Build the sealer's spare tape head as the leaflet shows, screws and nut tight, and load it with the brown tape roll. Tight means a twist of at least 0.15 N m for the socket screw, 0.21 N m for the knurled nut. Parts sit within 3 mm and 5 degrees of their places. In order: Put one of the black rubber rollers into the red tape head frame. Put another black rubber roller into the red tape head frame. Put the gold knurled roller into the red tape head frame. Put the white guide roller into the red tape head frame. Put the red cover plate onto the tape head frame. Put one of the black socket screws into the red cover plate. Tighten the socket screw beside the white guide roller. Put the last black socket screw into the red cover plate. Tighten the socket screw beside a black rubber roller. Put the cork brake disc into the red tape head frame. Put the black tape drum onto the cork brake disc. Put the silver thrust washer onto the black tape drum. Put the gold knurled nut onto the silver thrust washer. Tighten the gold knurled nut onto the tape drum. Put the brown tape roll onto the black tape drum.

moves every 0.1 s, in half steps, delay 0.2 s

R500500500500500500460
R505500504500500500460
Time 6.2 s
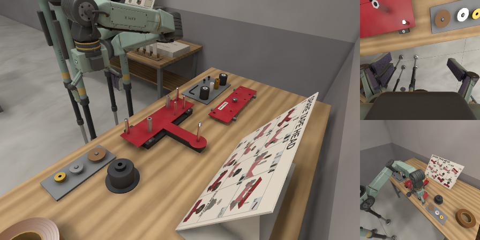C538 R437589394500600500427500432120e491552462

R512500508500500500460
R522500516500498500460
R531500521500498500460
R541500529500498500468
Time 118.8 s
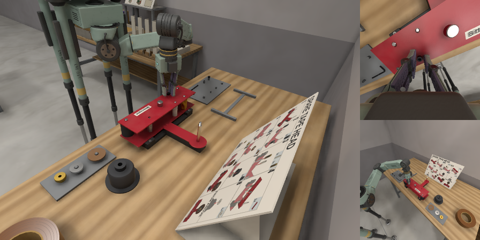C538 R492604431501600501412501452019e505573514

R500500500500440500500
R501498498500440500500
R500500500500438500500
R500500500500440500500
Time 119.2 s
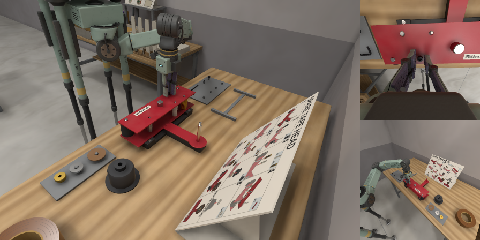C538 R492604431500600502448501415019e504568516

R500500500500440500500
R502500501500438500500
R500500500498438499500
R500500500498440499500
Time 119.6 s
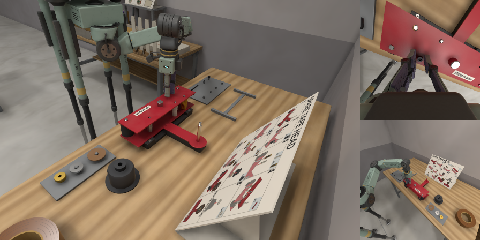C538 R492604431500600502492502400019e502564517

R500500500500440500500
R500500500500440500500
R500498500500438500500
R500498500500438500500
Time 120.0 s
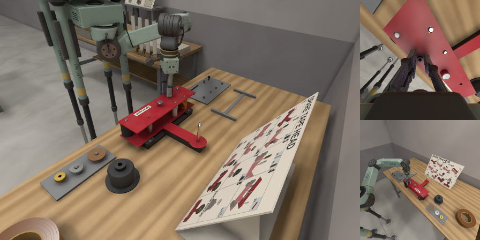C538 R492604431499600501537501407019e501559519

R500500500500452500500
R500500500499478502500
hold
R500500500
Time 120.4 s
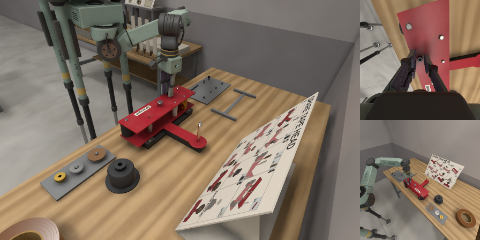C538 R492604431499600501565502424019e499556520

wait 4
R500500500500500500481
hold
hold
hold
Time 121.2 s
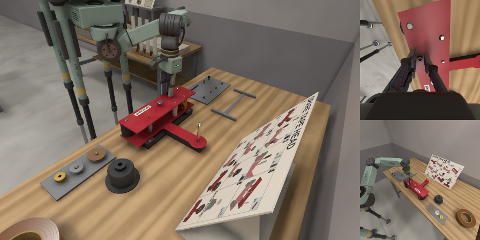C538 R492604431498600501565502424016e499556520

hold
hold
hold
hold
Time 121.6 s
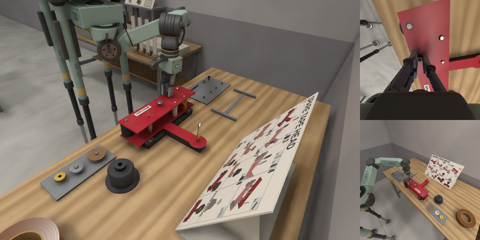C538 R492604431498600500565501424011e499556520

hold
R500500500
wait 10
R500500500500516500500
R498500499500544500500
R498500499500562500500
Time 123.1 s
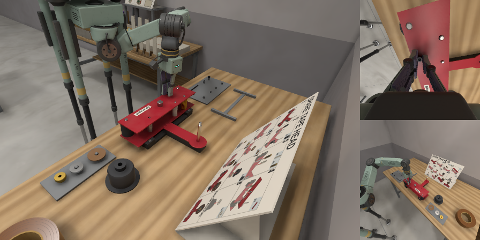C538 R492604431498600501565502424010e499556520

R498500499500568500500
R500500500500568500500
R500500500500570500500
R500500500500568500500
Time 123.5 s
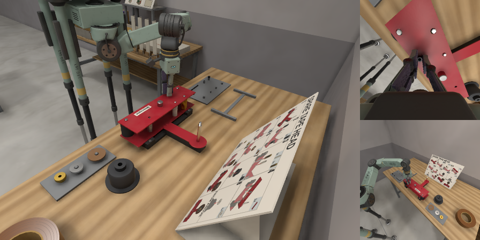C538 R492604431499600501530502405010e501560518

R500500500500568500500
R500500500500570500500
R500500500498568499500
R500500500498568499500
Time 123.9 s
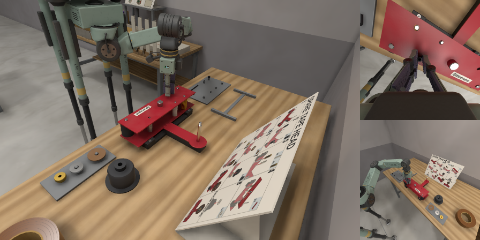C538 R492604431500600502478502402010e503566516

R500500500500570500500
R500500500500552500500
R500500500500524500500
R500500500500506500500
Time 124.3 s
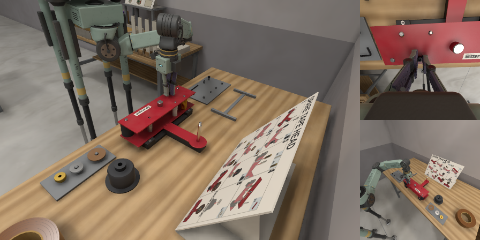C538 R492604431500600501432501427010e504571515

hold
hold
R500500500500500500515
R500500500500500500508
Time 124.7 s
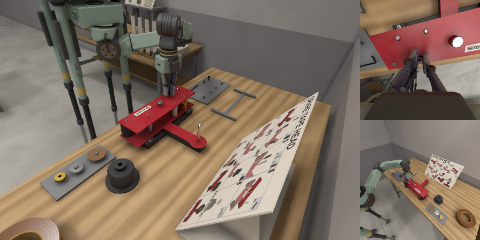C538 R492604431501600501424501435010e505572515

hold
hold
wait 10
R500500500500500500481
hold
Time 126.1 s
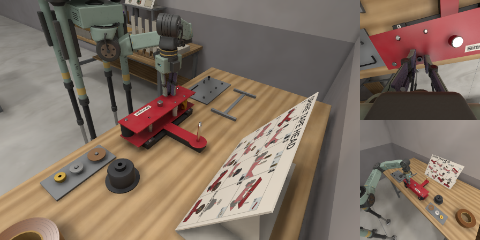C538 R492604431501600501424501435019e505572515

hold
hold
hold
hold
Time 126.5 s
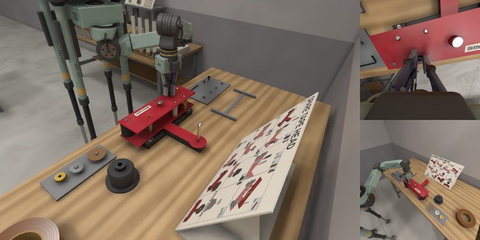C538 R492604431501600501424501435011e505572515

hold
hold
hold
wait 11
R500498500500506500500
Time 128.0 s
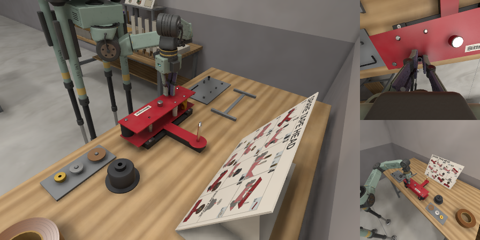C538 R492604431501600501424501435010e505572515

R500498500500518500500
R500500500500528500500
R500500500500532500500
R501498498500532500500
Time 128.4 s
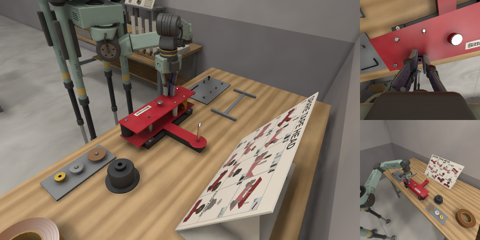C538 R492604431501600501419501442010e505573514

R501500498502530501500
R502500501499530502500
R502498501499530502500
R500500500500530500500
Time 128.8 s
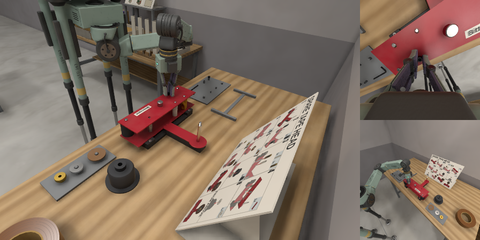C538 R492604431501600501406501465010e505575513

R500500500500524500500
hold
hold
hold
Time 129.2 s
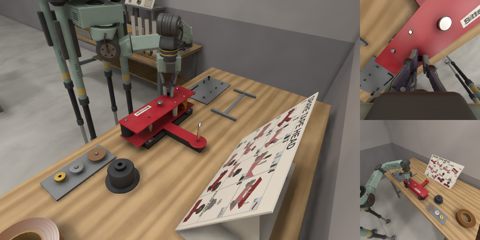C538 R492604431500600501402500481010e506577513

R500500500500500500514
R500500500500500500508
hold
hold
hold
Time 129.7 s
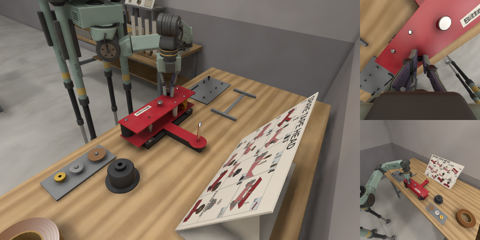C538 R492604431500600501402501481016e506577513

hold
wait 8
R500500500500486500500
R500500500500462500500
R500500500500444500500
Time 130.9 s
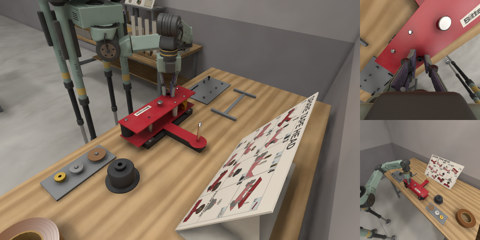C538 R492604431500600501403501477019e506576513

R500500500500440500500
R500500500499438497500
R500500500499440497500
R500500500500438500500
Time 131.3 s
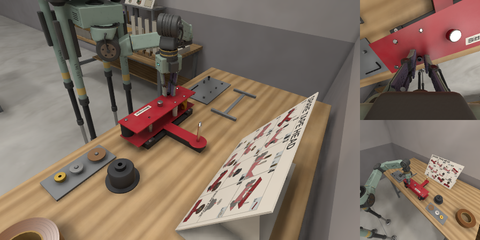C538 R492604431500600501418501443019e505574514

R500500500500438500500
R501500498500438500500
R500498500498440499500
R502500501498440499500
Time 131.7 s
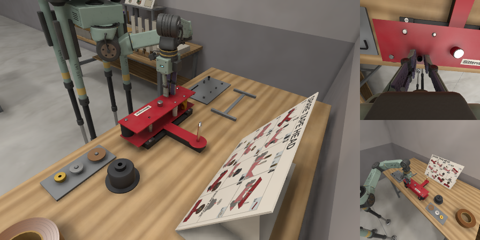C538 R492604431501600501453501412019e504569515

R502500501500438500500
R500500500500440500500
R498500499498440499500
R499500502500440500500
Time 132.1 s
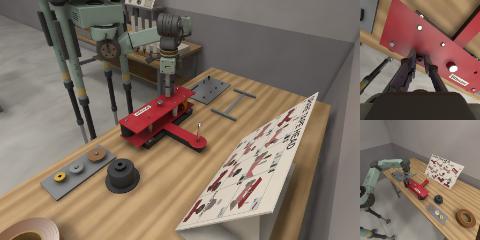C538 R492604431500600501498501400019e503565517

R500500500500438500500
R500500500501440498500
R500498500501440498500
R498500499498440499500
